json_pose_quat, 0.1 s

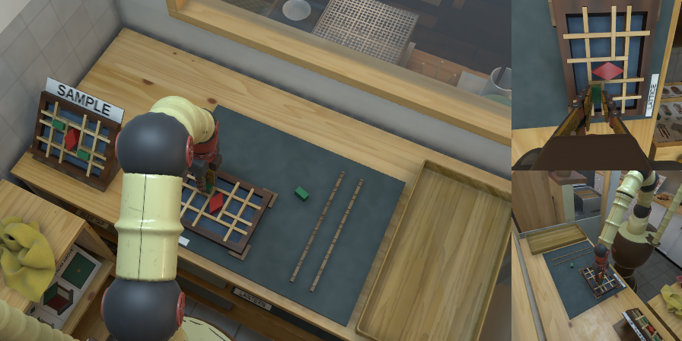R 477 303 68, -6 3 -100, -99 -16 5, 18. Camera 77 -187 1352, 35 28 -89, 59 -81 -2
{"arm": {"position": [0.477, 0.303, 0.068], "rotation": [0.008, 0.762, -0.647, -0.033], "gripper": 0.018}}

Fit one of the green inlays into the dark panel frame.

{"arm": {"position": [0.476, 0.305, 0.065], "rotation": [0.004, 0.762, -0.648, -0.009], "gripper": 0.000}}
